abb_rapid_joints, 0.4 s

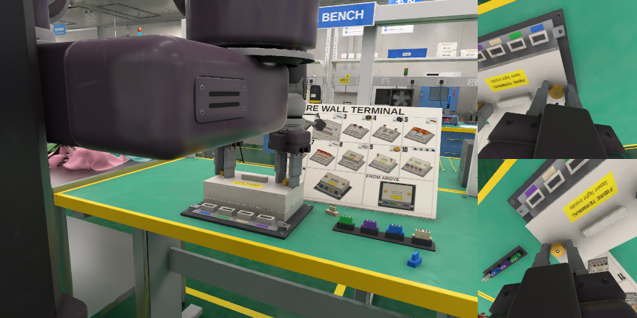R joints -13 54 21 80 -1 25 -140, 489 -89 91, 0 0 -100, 43 90 0, 35. L joints -13 51 29 72 0 28 168, 490 87 88, -1 0 -100, 43 90 0, 35. Torso joints 802. Base. Camera -259 -345 308, 87 45 -21, 46 -89 2
T_ROB_R: MoveAbsJ [-13.3,54.0,20.9,79.8,-0.8,25.1,-140.2], vmax, fine, tool0;
T_ROB_R: g_MoveTo 34.9;
T_ROB_L: MoveAbsJ [-13.4,51.1,29.3,72.2,-0.2,27.8,167.8], vmax, fine, tool0;
T_ROB_L: g_MoveTo 34.8;
Set_torso [801.6];
Set_base [0.0,0.0,0.0];

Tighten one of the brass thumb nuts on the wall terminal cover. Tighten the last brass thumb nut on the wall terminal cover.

T_ROB_R: MoveAbsJ [-13.2,54.0,20.9,79.8,-0.7,25.1,-140.4], vmax, fine, tool0;
T_ROB_R: g_MoveTo 22.9;
T_ROB_L: MoveAbsJ [-13.3,51.3,29.2,72.0,-0.1,27.8,167.7], vmax, fine, tool0;
T_ROB_L: g_MoveTo 18.4;
Set_base [0.0,0.1,0.0];
